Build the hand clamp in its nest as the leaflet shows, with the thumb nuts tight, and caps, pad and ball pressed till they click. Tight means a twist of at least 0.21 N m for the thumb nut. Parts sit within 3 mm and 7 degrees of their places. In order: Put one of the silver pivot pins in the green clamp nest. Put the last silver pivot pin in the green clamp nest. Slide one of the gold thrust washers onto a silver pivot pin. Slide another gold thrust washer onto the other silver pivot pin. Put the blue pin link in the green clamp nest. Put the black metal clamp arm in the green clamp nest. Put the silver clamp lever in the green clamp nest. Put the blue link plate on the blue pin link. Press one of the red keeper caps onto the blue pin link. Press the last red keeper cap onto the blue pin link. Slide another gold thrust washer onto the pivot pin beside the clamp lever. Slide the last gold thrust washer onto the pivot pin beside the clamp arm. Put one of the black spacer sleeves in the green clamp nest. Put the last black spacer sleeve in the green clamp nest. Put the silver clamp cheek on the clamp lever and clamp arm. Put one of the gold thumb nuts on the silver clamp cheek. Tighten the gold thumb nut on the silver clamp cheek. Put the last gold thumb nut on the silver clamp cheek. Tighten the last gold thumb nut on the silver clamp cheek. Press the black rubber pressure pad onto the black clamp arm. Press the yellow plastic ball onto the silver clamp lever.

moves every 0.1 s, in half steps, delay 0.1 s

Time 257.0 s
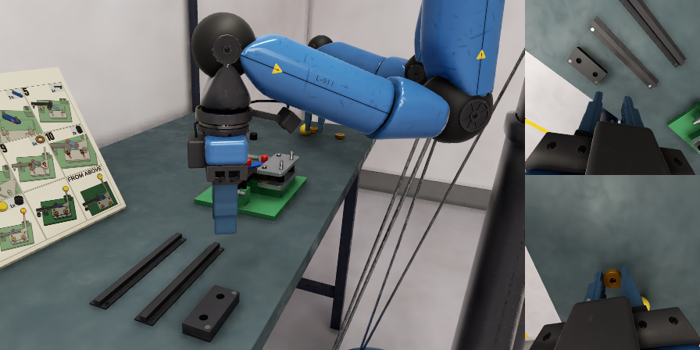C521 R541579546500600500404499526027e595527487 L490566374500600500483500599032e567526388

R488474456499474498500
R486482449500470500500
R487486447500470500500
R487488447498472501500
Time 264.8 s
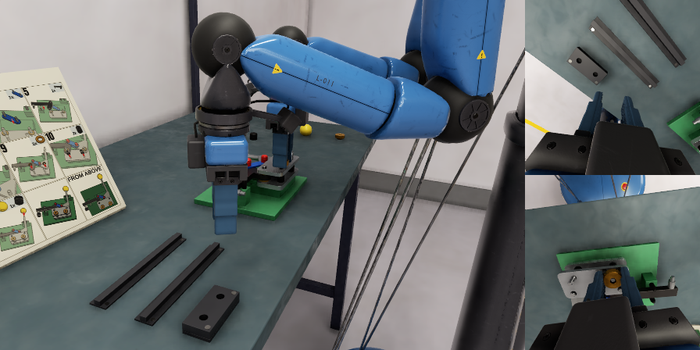C521 R513572451500600500462500408027e587527479 L490566374500600500483500599032e567526388

R500502500500584500500
R500502500500584500500
R500502500500582500500
R498502501500582500500
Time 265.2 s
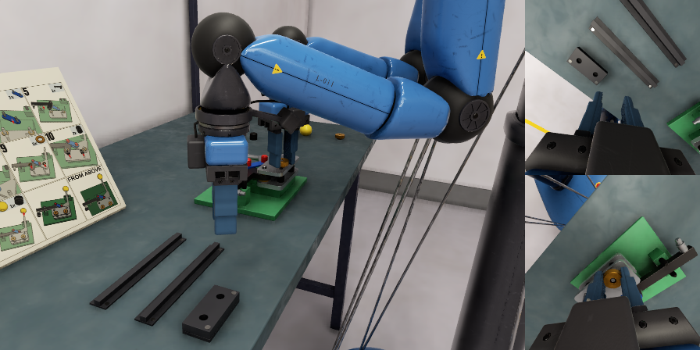C521 R513572451500600500414500448027e587527479 L490566374500600500483500599032e567526388

R498502501500584500500
R498502501500584500500
R498502501500582500500
R498502501500582500500
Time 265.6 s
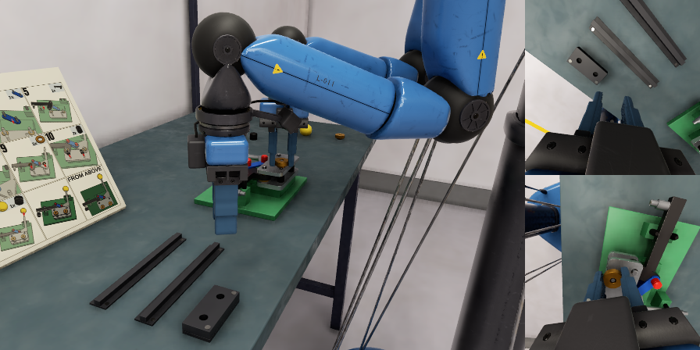C521 R513572451500600500400500509027e586527479 L490566374500600500483500599032e567526388

R498502501501584502500
R499502503501584502500
R499502503500584500500
R499502503500584500500
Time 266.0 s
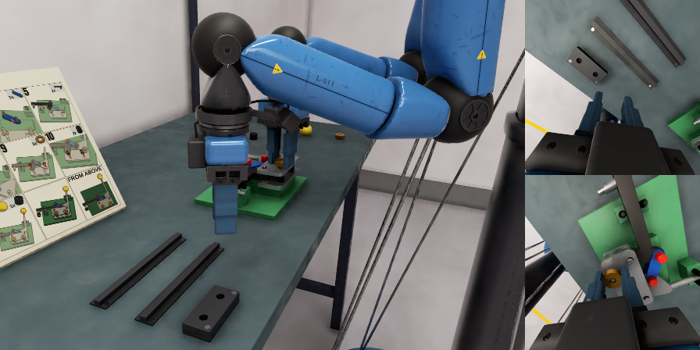C521 R513572451500600500425500566027e586527479 L490566374500600500483500599032e567526388

R499502503501582502500
R499502503500582500500
R499502503500584500500
R499502503501584502500
